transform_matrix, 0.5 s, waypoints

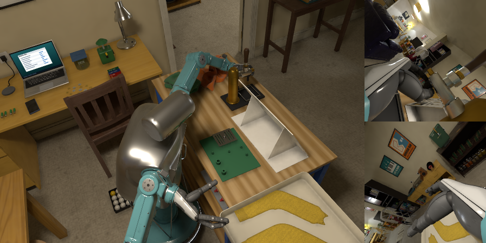R 408 -357 409, 93 37 0, 35 -89 -29, 96, tips 15 -12 123, 21 106 124, 4 106 125. L 484 562 163, 30 -94 16, -95 -30 0, 13, tips 15 -27 123, 17 -65 125, 7 -45 62. Base. Camera 461 -762 1223, -20 65 -73, 98 18 -11
right matrix: 0.105 0.354 0.930 0.408 -0.272 -0.889 0.369 -0.357 0.957 -0.292 0.003 0.409; gripper: 0.096; thumb: 0.015 -0.012 0.123; index: 0.021 0.106 0.124; middle: 0.004 0.106 0.125
left matrix: -0.050 -0.954 0.296 0.484 0.154 -0.300 -0.941 0.562 0.987 -0.001 0.162 0.163; gripper: 0.013; thumb: 0.015 -0.027 0.123; index: 0.017 -0.065 0.125; middle: 0.007 -0.045 0.062
base: 0.000 0.000 0.000

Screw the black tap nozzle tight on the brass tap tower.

right matrix: 0.106 0.353 0.930 0.408 -0.271 -0.889 0.369 -0.358 0.957 -0.292 0.001 0.408
left matrix: -0.018 -0.993 0.117 0.484 0.154 -0.119 -0.981 0.564 0.988 0.001 0.155 0.163; gripper: 0.012; thumb: 0.015 -0.027 0.124
